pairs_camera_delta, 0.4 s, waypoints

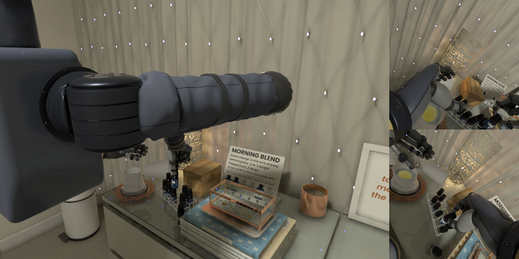R -69 148 869, -2 97 26, 17 -25 95, 6, tips 16 34 124, 16 64 125, 6 45 63, -11 43 56, -22 41 51. L -221 98 988, 94 33 -7, -18 33 -93, 77, tips 15 0 124, 21 -93 126, 4 -92 125, -13 -92 122, -28 -93 108. Base. Camera 545, -1 -96 -28

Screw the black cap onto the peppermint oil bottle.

R: position x=+6 y=+11 z=+3 rotation rx=-0.1 ry=-1.1 rz=+0.2 grip=-6 thumb thumb_x=+1 thumb_y=+15 thumb_z=-5 index index_x=+2 index_y=-16 index_z=-5 middle middle_x=+0 middle_y=+0 middle_z=+0 ring ring_x=+0 ring_y=+0 ring_z=+0 little little_x=+0 little_y=+0 little_z=+0 | L: position x=-31 y=+12 z=+85 rotation rx=+1.5 ry=-3.9 rz=+13.9 grip=+18 thumb thumb_x=+0 thumb_y=+12 thumb_z=-1 index index_x=+0 index_y=-13 index_z=-1 middle middle_x=+0 middle_y=-15 middle_z=+0 ring ring_x=+0 ring_y=-15 ring_z=+0 little little_x=+0 little_y=-11 little_z=-6 | base forward=+0 left=+0 turn_left=+0.0
